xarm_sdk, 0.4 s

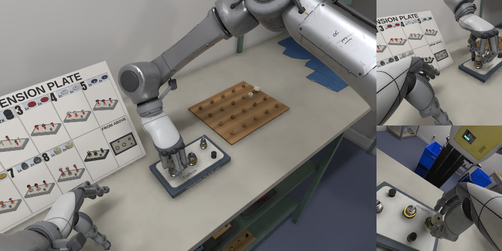R 546 -81 76, 0 1 -100, -98 19 0, 35, tips 14 25 134, 26 76 135, 7 76 135, -11 43 71. L 532 128 78, -6 -46 -89, -91 40 -15, 104, tips 9 10 133, 25 -112 135, 6 -113 135, -11 -113 131. Base. Camera 189 160 601, 56 -47 -68, -67 -74 -4
right.set_servo_cartesian([545.7, -81.4, 76.0, 180.0, 0.4, -100.7])
right.set_gripper_position(285)
right.move_thumb(14.4, 25.3, 134.4)
right.move_index(25.9, 76.3, 135.4)
right.move_middle(6.5, 76.4, 135.3)
right.move_ring(-11.0, 43.4, 71.1)
left.set_servo_cartesian([532.3, 128.3, 77.9, -170.7, -25.8, -117.9])
left.set_gripper_position(850)
left.move_thumb(8.8, 9.9, 133.1)
left.move_index(24.9, -112.5, 134.8)
left.move_middle(6.5, -112.6, 135.3)
left.move_ring(-11.4, -113.3, 131.3)
base.move(0.0, 0.0, 0.0)

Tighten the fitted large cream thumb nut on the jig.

right.set_servo_cartesian([545.8, -82.2, 75.5, 179.8, 0.0, -100.1])
right.set_gripper_position(208)
right.move_thumb(15.4, 31.0, 134.4)
right.move_index(25.9, 71.3, 135.4)
right.move_middle(6.5, 71.4, 135.3)
right.move_ring(-11.0, 43.4, 70.3)
left.set_servo_cartesian([532.2, 128.1, 78.0, -170.7, -25.8, -117.9])
